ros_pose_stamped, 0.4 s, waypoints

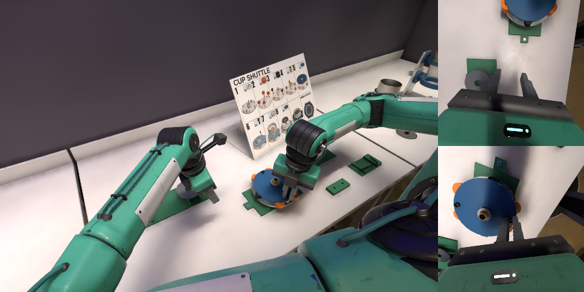R 379 95 919, 1 -1 -100, -85 -52 -1, 9. L 471 299 947, -3 -35 -94, -100 9 0, 44. Base. Camera 80 485 1471, 68 -36 -64, -47 -88 0
right_pose: {position: {x: 0.3785, y: 0.0949, z: 0.9190}, orientation: {x: -0.873, y: 0.488, z: -0.007, w: 0.001}}
right_gripper: {position: 0.0090}
left_pose: {position: {x: 0.4712, y: 0.2993, z: 0.9473}, orientation: {x: 0.663, y: -0.728, z: 0.118, w: 0.131}}
left_gripper: {position: 0.0442}
base: {forward: 0.0000, left: 0.0000, turn_left: 0.000}

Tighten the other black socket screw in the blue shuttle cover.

right_pose: {position: {x: 0.3786, y: 0.0953, z: 0.9192}, orientation: {x: -0.873, y: 0.488, z: -0.007, w: 0.000}}
right_gripper: {position: 0.0170}
left_pose: {position: {x: 0.4711, y: 0.2993, z: 0.9473}, orientation: {x: 0.663, y: -0.728, z: 0.119, w: 0.131}}
base: {forward: 0.0000, left: -0.0001, turn_left: 0.000}
